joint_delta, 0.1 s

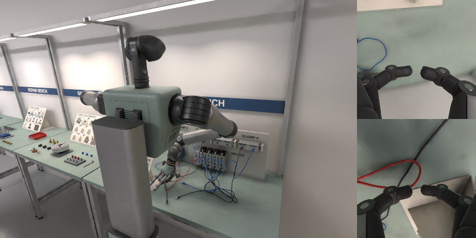R joints 62 13 -111 107 -52 -25 9, 258 75 44, -14 30 -94, -95 23 21, 12, tips 0 -15 129, 23 103 129, 0 14 130, -23 102 129. L joints 85 75 -98 106 -74 -6 11, 460 432 201, 7 -2 -100, 33 94 0, 11, tips 0 15 129, 23 -103 129, 0 -14 130, -23 -103 129. Torso joints 923. Base. Camera -587 -534 793, 83 47 -31, 48 -87 -5

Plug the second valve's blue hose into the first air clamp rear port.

R513513501517494500495499t500500500i500500500m500500500r500501500 L500500500500500500500501t500500500i500500500m500500500r500500500 B500500500
